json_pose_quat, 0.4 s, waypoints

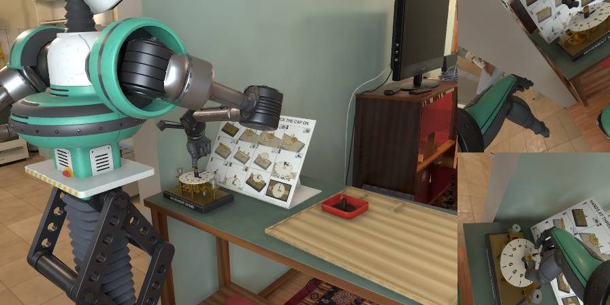R 410 111 946, 2 0 -100, 74 68 2, 15, tips 17 26 107, 17 68 108, 7 43 70, -10 41 60, -22 40 55. L 229 381 941, 0 1 -100, -100 0 0, 96, tips 15 12 123, 21 -106 124, 4 -106 125, -13 -107 122, -28 -104 102. Base. Camera -470 -890 1390, 69 66 -29, 68 -73 -5
{"right": {"position": [0.410, 0.111, 0.946], "rotation": [0.009, 0.403, 0.915, 0.006], "gripper": 0.015, "thumb": [0.017, 0.026, 0.107], "index": [0.017, 0.068, 0.108], "middle": [0.007, 0.043, 0.070], "ring": [-0.010, 0.041, 0.060], "little": [-0.022, 0.040, 0.055]}, "left": {"position": [0.229, 0.381, 0.941], "rotation": [0.002, -0.708, 0.706, 0.002], "gripper": 0.096, "thumb": [0.015, 0.012, 0.123], "index": [0.021, -0.106, 0.124], "middle": [0.004, -0.106, 0.125], "ring": [-0.013, -0.107, 0.122], "little": [-0.028, -0.104, 0.102]}, "base": [0.000, 0.000, 0.000]}

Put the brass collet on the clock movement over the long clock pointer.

{"right": {"position": [0.410, 0.111, 0.976], "rotation": [0.009, 0.403, 0.915, 0.005], "middle": [0.006, 0.043, 0.074], "ring": [-0.010, 0.040, 0.065], "little": [-0.021, 0.039, 0.060]}}
